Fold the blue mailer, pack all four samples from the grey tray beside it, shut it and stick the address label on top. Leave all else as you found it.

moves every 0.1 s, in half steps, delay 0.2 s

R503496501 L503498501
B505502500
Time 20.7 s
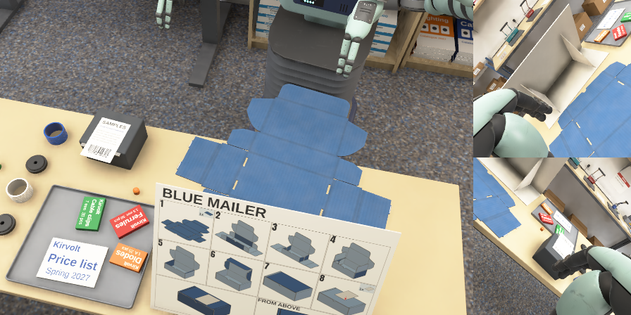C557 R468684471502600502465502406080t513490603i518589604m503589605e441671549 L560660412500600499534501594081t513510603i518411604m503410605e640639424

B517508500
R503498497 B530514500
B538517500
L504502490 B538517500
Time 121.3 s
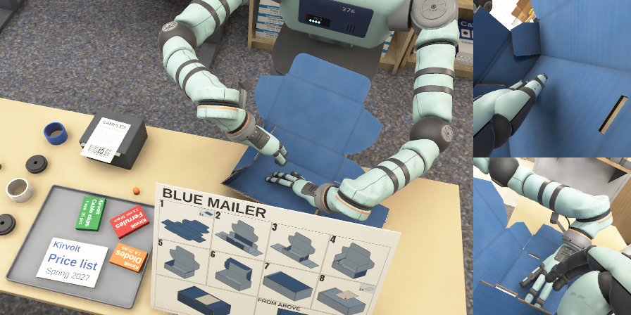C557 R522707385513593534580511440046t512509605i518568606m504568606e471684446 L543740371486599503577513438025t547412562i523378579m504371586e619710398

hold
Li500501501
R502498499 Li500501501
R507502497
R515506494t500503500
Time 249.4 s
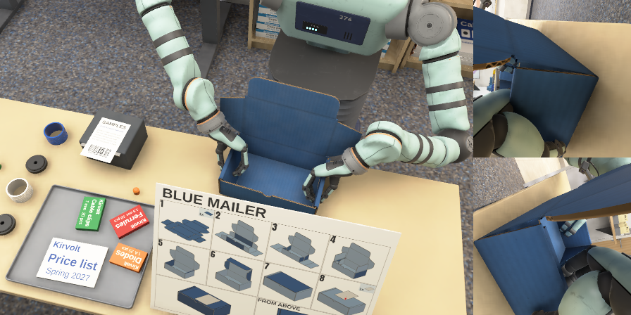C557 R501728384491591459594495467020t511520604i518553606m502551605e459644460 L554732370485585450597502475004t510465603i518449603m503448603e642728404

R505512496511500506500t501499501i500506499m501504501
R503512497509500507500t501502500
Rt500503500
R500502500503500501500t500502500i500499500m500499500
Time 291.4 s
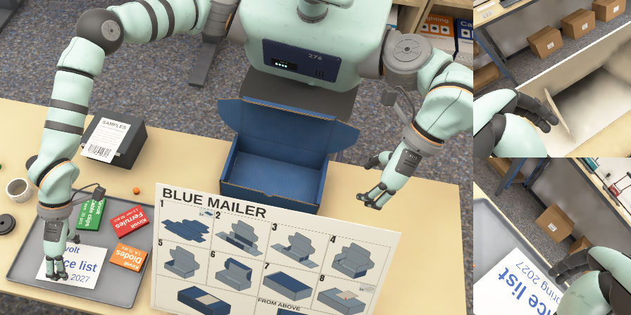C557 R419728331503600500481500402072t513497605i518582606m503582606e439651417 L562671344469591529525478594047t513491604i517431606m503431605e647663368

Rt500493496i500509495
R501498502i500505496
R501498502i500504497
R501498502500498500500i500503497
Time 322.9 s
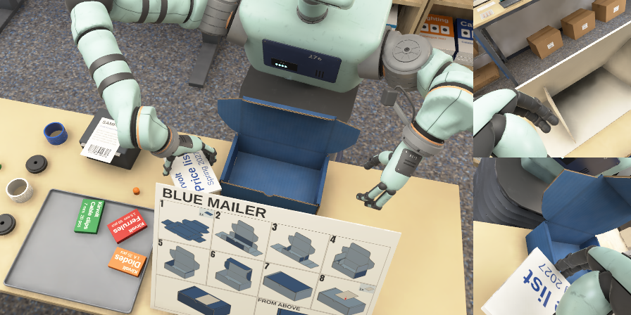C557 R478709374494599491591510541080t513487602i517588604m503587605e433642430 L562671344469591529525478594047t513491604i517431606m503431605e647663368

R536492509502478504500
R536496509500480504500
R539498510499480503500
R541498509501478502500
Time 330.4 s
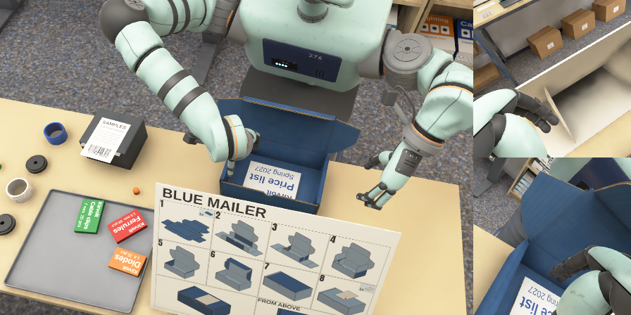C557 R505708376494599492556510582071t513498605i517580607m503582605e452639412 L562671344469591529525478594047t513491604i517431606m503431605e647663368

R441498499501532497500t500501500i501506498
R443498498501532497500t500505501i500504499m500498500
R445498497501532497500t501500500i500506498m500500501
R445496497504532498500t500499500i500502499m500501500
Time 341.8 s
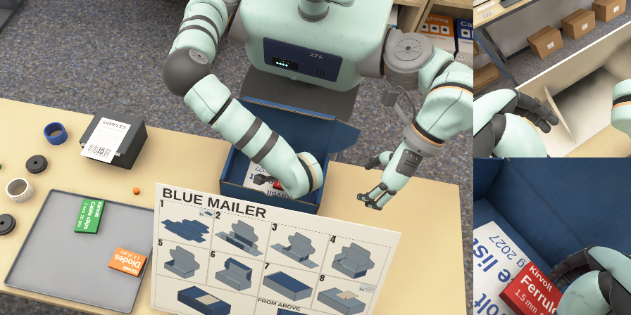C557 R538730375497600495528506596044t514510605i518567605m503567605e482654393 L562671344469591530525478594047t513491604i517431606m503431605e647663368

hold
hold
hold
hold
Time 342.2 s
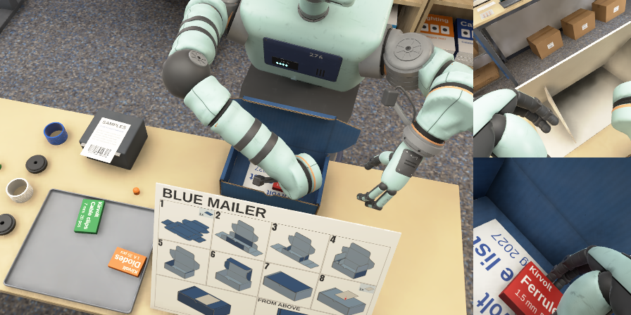C557 R538731375497600495528506596044t514510605i518567605m504567605e482654393 L562671344469591530525478594047t513491604i517431606m503431605e647663368

R496498502
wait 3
R500496504t500507500i500495500m500498500
R498494505t501500500i500499500m500499500
Rt500499500i500501500m500501500
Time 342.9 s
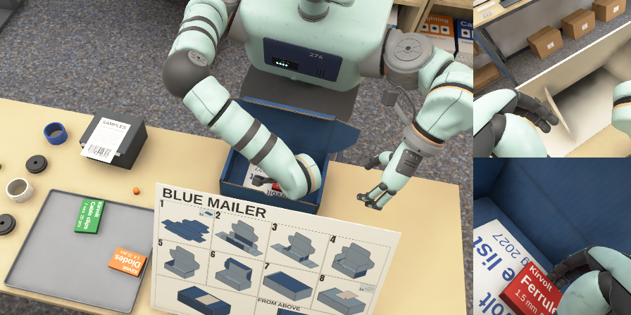C557 R537731375497600495528506596045t514510605i518567605m504567605e481654393 L562671344469591530525478594047t513491604i517431606m503431605e647663368

Rt500499500i500502500m500502500
Rt500499500i500502500m500503500
Rt500498500i500503500m500503500
Rt499493500i500508500m500508500
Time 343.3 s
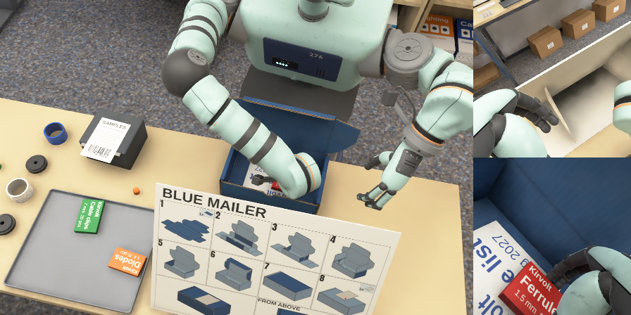C557 R537730375497600495528506596049t514508605i518569606m504569606e481654393 L562671344469591530525478594047t513491604i517431606m503431605e647663368

Rt499492500i500509500m500509500
hold
hold
R499494503
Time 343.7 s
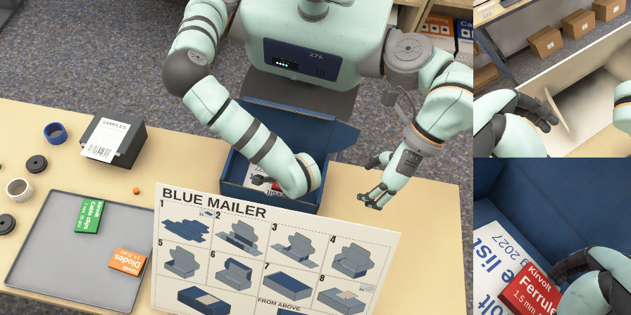C557 R537730375497600495528506596064t513501605i518578606m504578606e481654393 L562671344469591530525478594047t513491604i517431606m503431605e647663368

R499490503
R499476503
R499454503
R496438502
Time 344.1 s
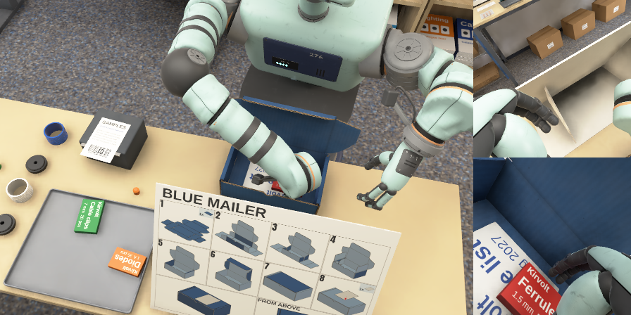C557 R537729375497600495528506596067t513499605i518579606m504579606e481654394 L562671344469590530525478594047t513491604i517431606m503431605e647663368

R490430502498500501500m499500500
R479436502496502502500
R468450502498508501500
R448464506498514501500
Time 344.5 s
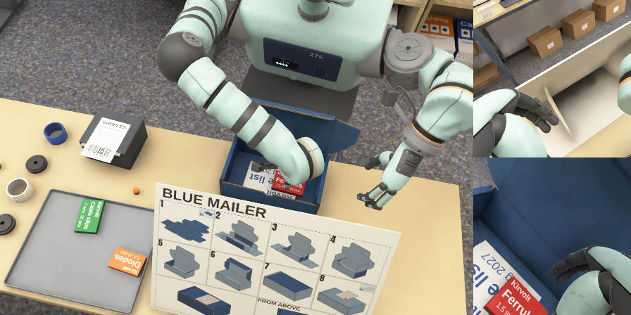C557 R536716375497600494529507596067t513499605i518579606m504579606e479647396 L562671344469590530525478594047t513491604i517431606m503431605e647663368

R425472512498520501500
R407480515498522501500e422480541
R399488512500524500500
R404494508500526500500
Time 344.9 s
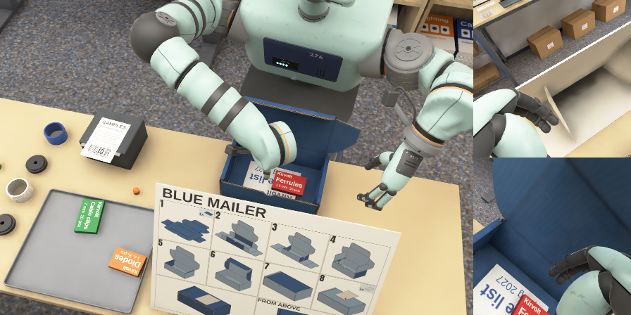C557 R522709376496600492540509591067t513499605i518579606m503579606e468640402 L562671344469590530525478594047t513491604i517431606m503431605e647663368

R412496502503528501500
R422498500504530500500
R426498498502532499500
R428498498502534499500
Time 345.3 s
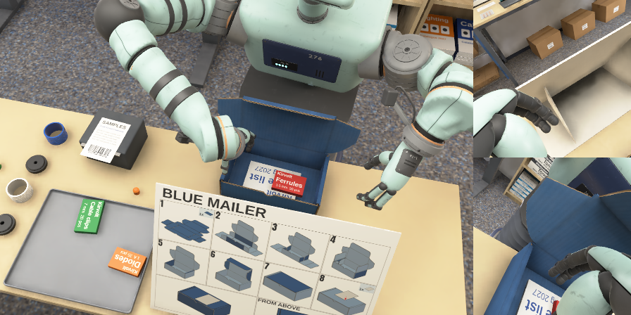C557 R502708377495600493558508581067t513499605i518579606m503579606e451639413 L562671344469590529525478594047t513491604i517431606m503431605e647663368

R429494497504534498500e463506535
R431494496504532498500
R431494496501532497500
R431496496501532497500
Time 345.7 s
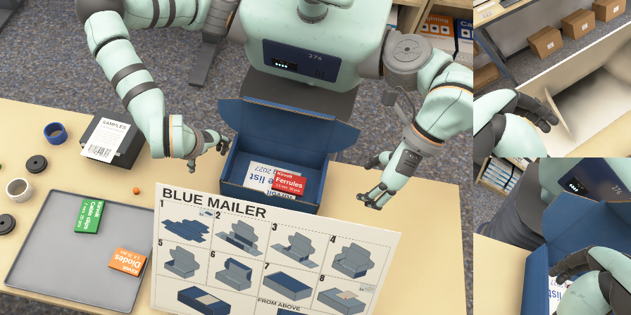C557 R485708376496600497577505564067t513499605i518579606m503579606e440640422 L562671344469590530525478594047t513491604i517431606m503431605e647663368

R430498492502532499500
R426498490502532499500
R423498487502532499500
R419502482502530499500
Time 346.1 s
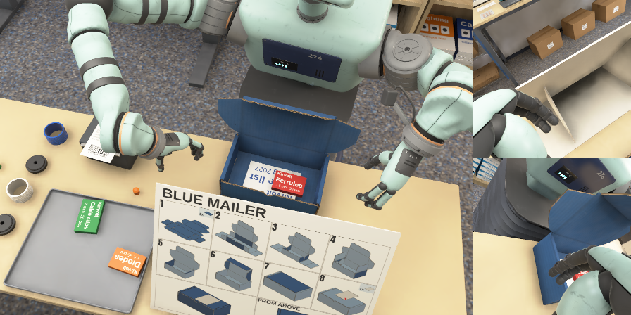C557 R469708375497600499590503543067t513499605i518579606m503579606e433643430 L562671344469591530525478594047t513491604i517431606m503431605e647663368

R414506475500528500500e495514498
R408510471498526501500
R403512471499524503500
R405516470499524503500
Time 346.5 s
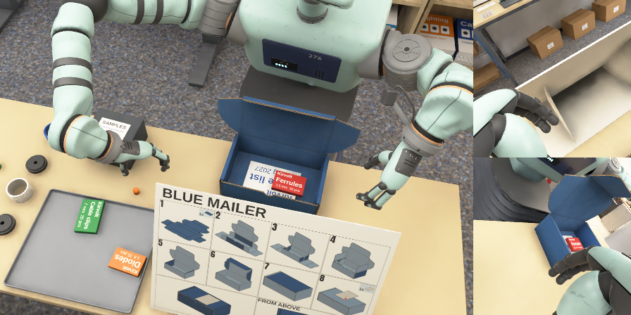C557 R451709371499600501598501522067t513499605i518579606m503579606e429646434 L562671344469591529525478594047t513491604i517431606m503431605e647663368

R415520468499526503500
R430524466499524503500
R443524467498520501500
R456526468498514501500
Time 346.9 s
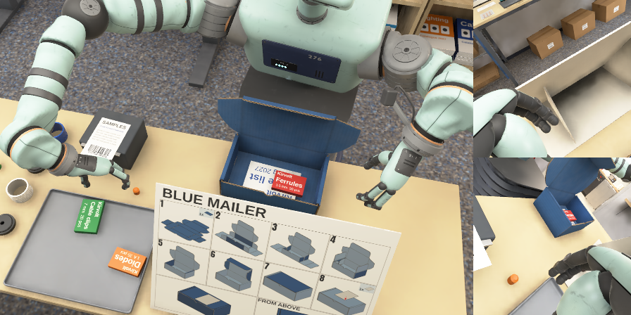C557 R430713364498600501600502502067t513499605i518579606m503579606e429652430 L562671344469591529525478594047t513491604i517431606m503431605e647663368

R467532468499510503500
R478538474499506503500
R489538485498504501500
R498536494
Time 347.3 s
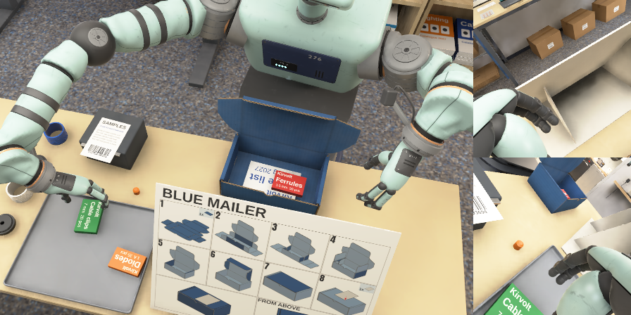C557 R421720357498600502600502492067t513499605i518579606m503579606e432661420 L562671344469591529525478594047t513491604i517431606m503431605e647663368

R501532502
R503530503
R505526502
R505518502
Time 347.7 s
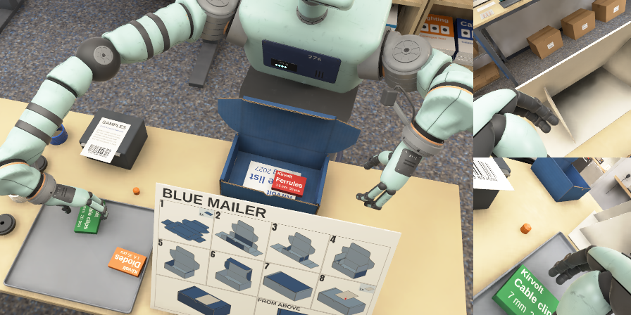C557 R419729356498600501600502491067t513499605i518579606m503579606e433669416 L562671344469591529525478594047t513491604i517431606m503431605e647663368

hold
R504498505
hold
hold
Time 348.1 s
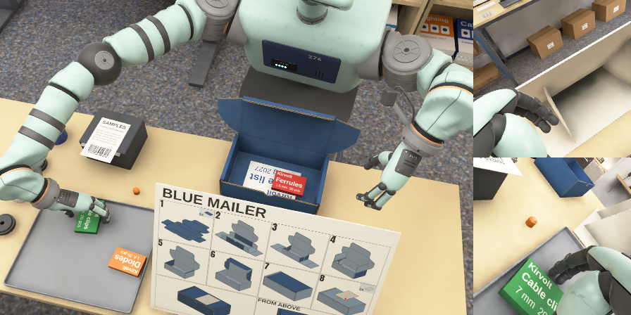C557 R420733355498600501600502491067t513499605i518579606m503579606e434671416 L562671344469591530525478594047t513491604i517431606m503431605e647663368

Rt500503500i500496500m500496500
hold
Rt500503500i500496500m500495500
Rt500503500i500496500m500495500
Ri500496500m500495500
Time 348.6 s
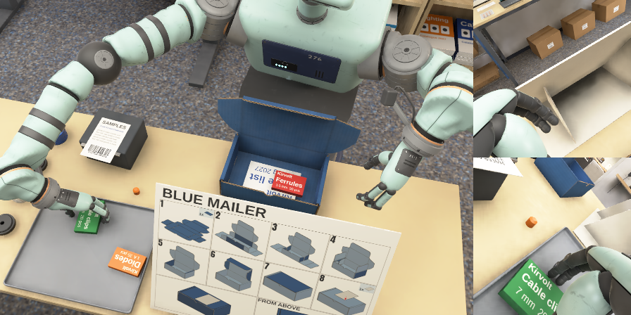C557 R420733356498600501600502491062t513501605i518576606m503577606e433671416 L562671344469591529525478594047t513491604i517431606m503431605e647663368

Rt500503500i500496500m500495500
Ri500496500m500495500
Rt500503500i500496500m500495500
Ri500495500m500494500
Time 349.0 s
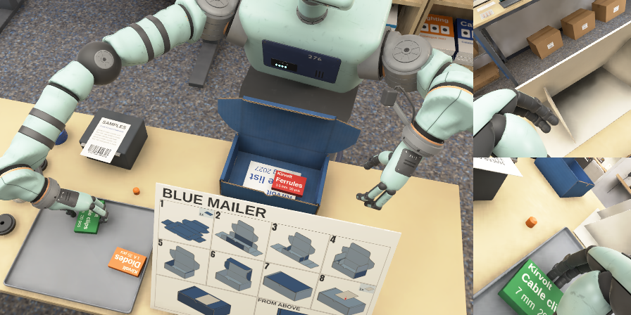C557 R420732356498600501600502491055t513504605i518572606m503571606e433671416 L562671344469591529525478594047t513491604i517431606m503431605e647663368

Rt500503500i500495500m500494500
Rt500498500i500495500m500500499
Ri500498500
Rt500505499i500498499m500497499
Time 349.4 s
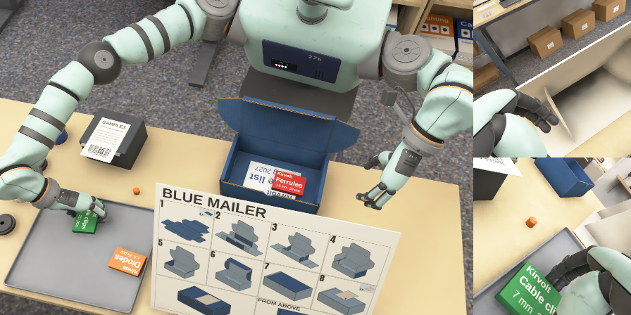C557 R420732356498600501600502491047t513506605i518566606m503565606e433671416 L562671344469591529525478594047t513491604i517431606m503431605e647663368

Rt500512499i500495499m500495499
Rt500516499i500492499m500494499
Rt500514499
Rt501515499i499491499m501493499
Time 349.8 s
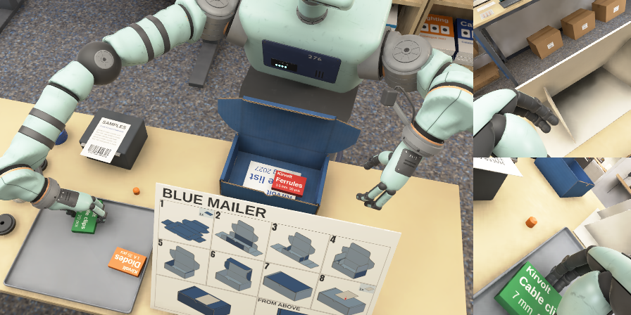C557 R420732356498600501600502491046t513506604i518565605m503565605e433671416 L562671344469591529525478594047t513491604i517431606m503431605e647663368

hold
hold
R507496506
hold
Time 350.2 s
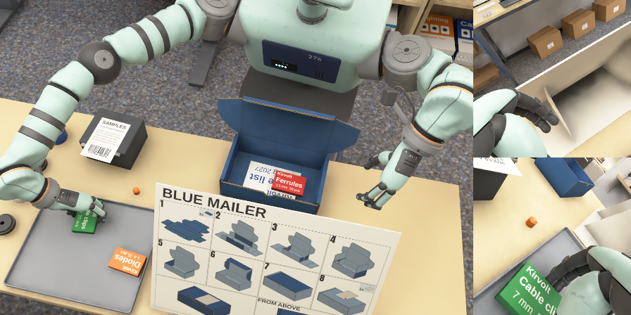C557 R420732356498600501600502491045t513507604i517564605m504564605e433671416 L562671344469591529525478594047t513491604i517431606m503431605e647663368

hold
hold
Rt500508500i500495499m500496499
Rt500501500i500499500m500499500
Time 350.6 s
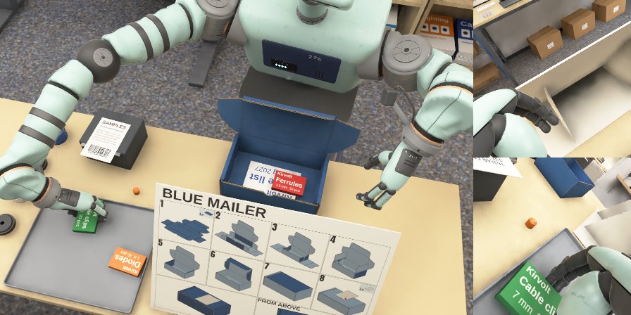C557 R420732356498600501600502491045t513506604i517564605m504564605e433670417 L562671344469591529525478594047t513491604i517431606m503431605e647663368

Rt500499500i500501500m500501500
Rt500499500i500502500m500502500
Rt500499500i500503500m500503500
Rt500498500i500503500m500503500
Rt500497500i500507500m500507500
Rt500499500
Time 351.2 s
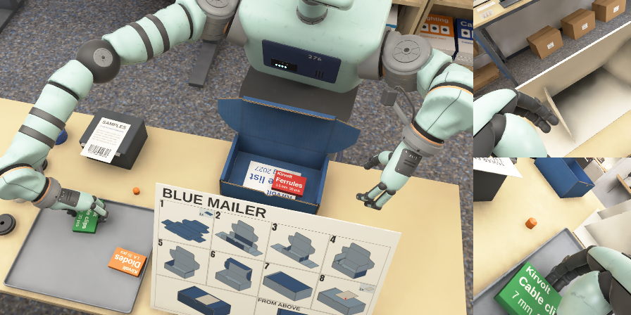C557 R420732356498600501600502491050t513504604i517566605m504566605e433670417 L562671344469591529525478594047t513491604i517431606m503431605e647663368

Rt500501500
Rt500503500
R502498504
R500500504
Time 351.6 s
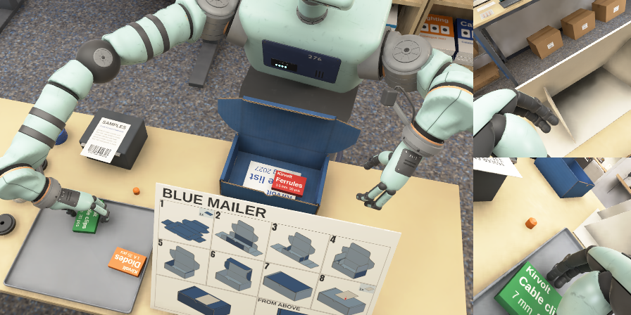C557 R420732356498600501600502491057t513503604i518573605m503573605e433670417 L562671344469591529525478594047t513491604i517431606m503431605e647663368

R500500504
hold
hold
Rt499503500i500499500m500498500
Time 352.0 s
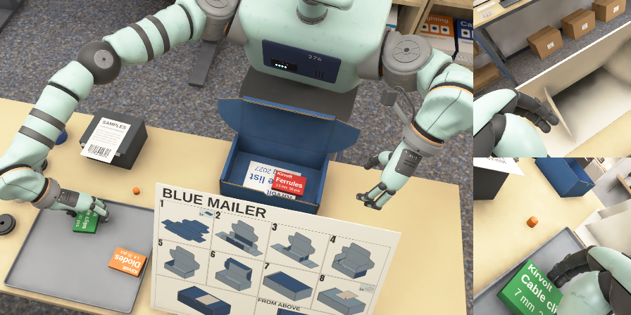C557 R420733356498600501600502491056t513505604i518573605m503573605e433671416 L562671344469591529525478594047t513491604i517431606m503431605e647663368

Rt499505500i500496500m500495500
Rt500505500m500495500
Rt500505500i500496500m500495500
Rt500499500i500495500m500499500
Rt500499500
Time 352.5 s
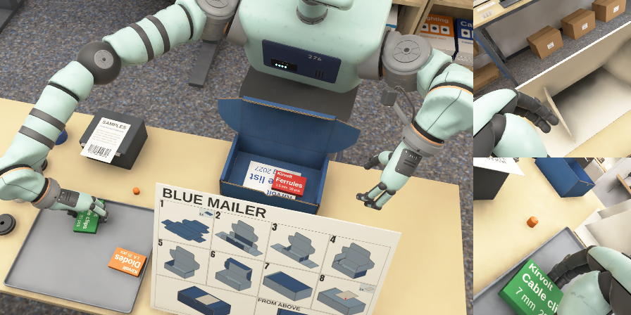C557 R420733356498600501600502491048t513508604i517570605m504569605e433671416 L562671344469591529525478594047t513491604i517431606m503431605e647663368

Rt500505500i500498500m500498500
Rt501513499i500497499m500497499
Rt501517498i500493499m500495499
Rt501515498
Ri500490499m500493499
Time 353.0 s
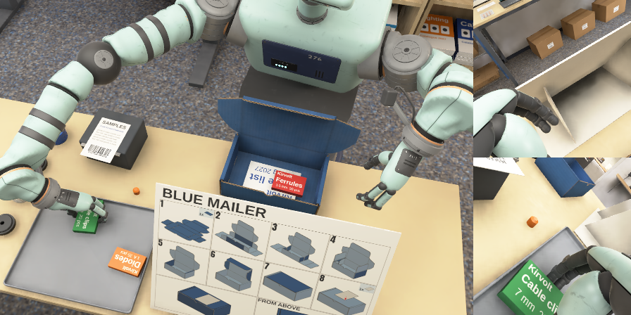C557 R420733356498600501600502491046t513509605i518568605m504568605e433671416 L562671344469591529525478594047t513491604i517431606m503431605e647663368

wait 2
R502484504
R501472502
R500466500
R501466502
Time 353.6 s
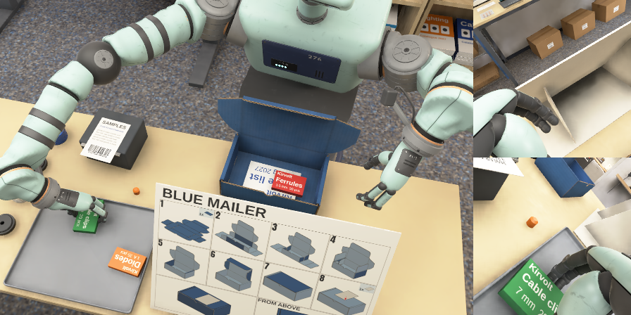C557 R420732356498600501600502491045t513510604i518567605m503567605e433671416 L562671344469591530525478594047t513491604i517431606m503431605e647663368

R504464505501498502500
R508462508501496502500
R518460518500494500500
R528458530499492498500
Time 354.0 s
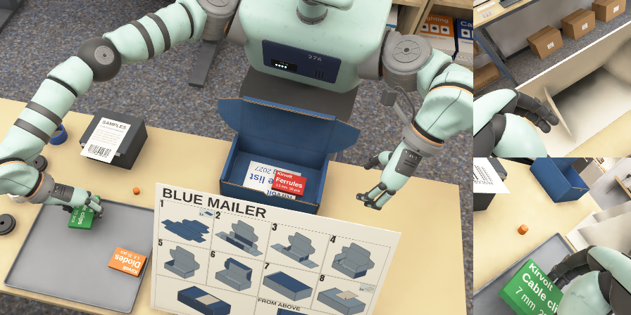C557 R419725355498600501600502492045t513510604i518567605m503567605e434668416 L562671344469591530525478594047t513491604i517431606m503431605e647663368

R536458535500492500500e487452536
R541462537500490500500
R550468536502486499500
R557476533502480499500
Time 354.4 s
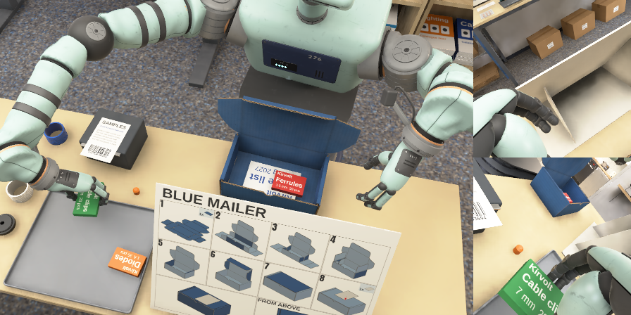C557 R424717360497600501600503497045t513510604i518567605m503567605e431658423 L562671344469591530525477594047t513491604i517431606m503431605e647663368

R567478531501478497500
R577480533501476497500
R583482537502476499500
R586482536500476500500e508476508
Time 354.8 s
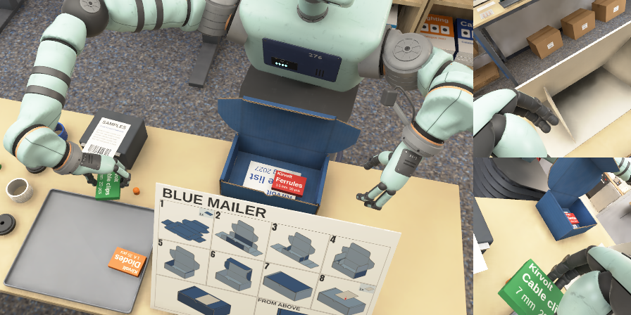C557 R436711366497600500599503510045t513510604i518567605m503567605e429650431 L562671344469591530525477594047t513491604i517431606m503431605e647663368

R587484531499476498500
R586488525501476497500
R581492518502474499500
R577494513500472500500
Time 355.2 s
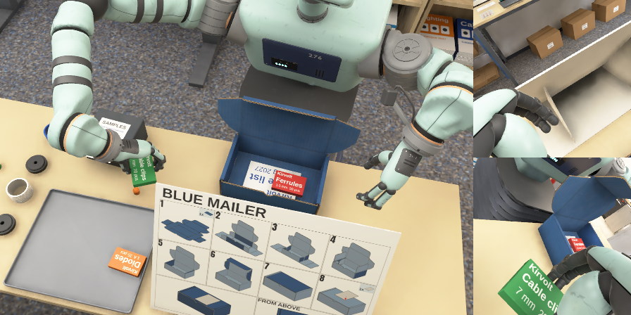C557 R452708372497600500596503526045t513510604i518567605m503567605e430645434 L562671344470591530525478594047t513491604i517431606m503431605e647663368

R573494513498472501500
R569496515498470501500
R567498515498470501500t500515498
R566500514498470501500e535488464
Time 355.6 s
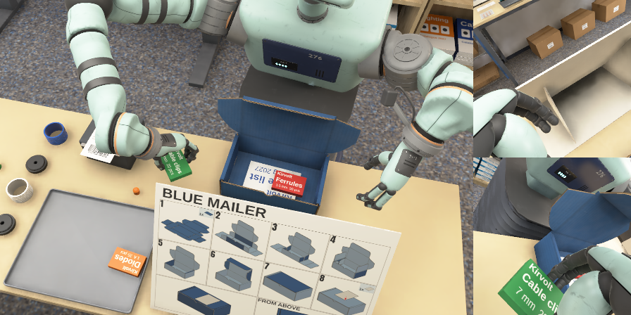C557 R472707375496600499588504547045t513510604i518567605m503567605e433642430 L562671344469591530525477594047t513491604i517431606m503431605e647663368

R563500511497470503500
R560500510497470503500
R559500512498470501500
R557500513498470501500
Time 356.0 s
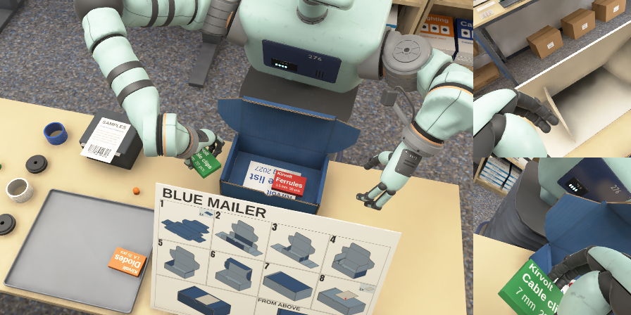C557 R486708377495600496575507566045t513510604i518567605m503567605e441640422 L562671344470591530525477594047t513491604i517431606m503431605e647663368

R559500512498470501500
R560500510498470501500
R562506509500470500500
R565512510502470499500
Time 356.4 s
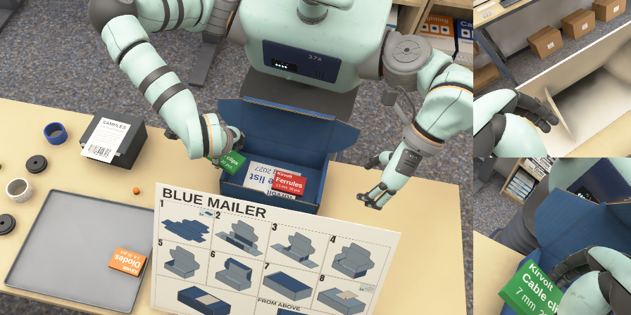C557 R500708379494600494557509582045t513510604i518567605m503567605e449638415 L562671344469591529525478594047t513491604i517431606m503431605e647663368

R557520511501470497500
R541524511501472497500
R521530509501482497500
R506534508501492497500
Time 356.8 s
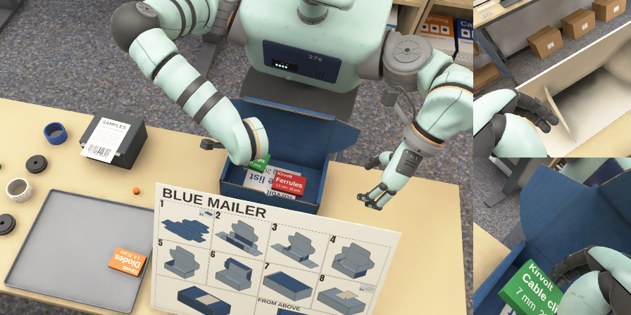C557 R514711380496600493537508593045t513510604i518567605m503567605e460640406 L562671344469591530525478594047t513491604i517431606m503431605e647663368

R500538506
R500540504502500499500
R499536503e507520486
R498530501
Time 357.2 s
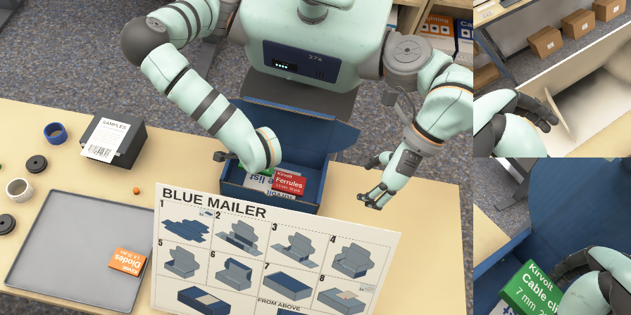C557 R518720381498600494528506596045t513510604i518567605m503567605e463644402 L562671344469591529525478594047t513491604i517431606m503431605e647663368

R499526503
R499524503
R501520502
R502514504
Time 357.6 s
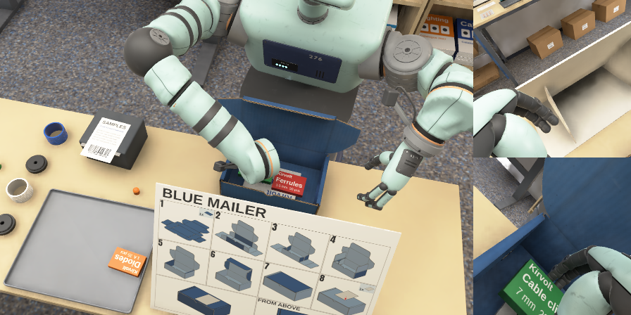C557 R518727381498600495528505596045t513510604i518567605m503567605e464648400 L562671344469590530525478594047t513491604i517431606m503431605e647663368

R502506504
R499500503
hold
hold
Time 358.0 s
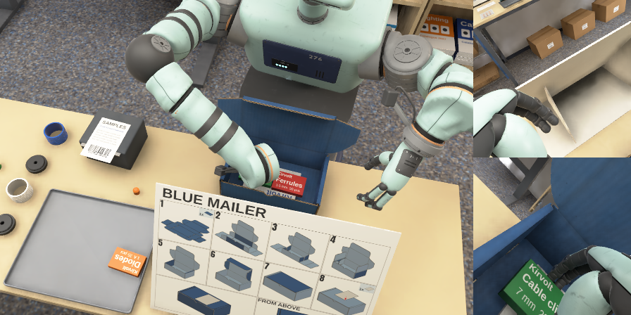C557 R518731381498600495528505596045t513510604i518567605m503567605e465650399 L562671344469590530525478594047t513491604i517431606m503431605e647663368

hold
hold
R498498501
R496498502
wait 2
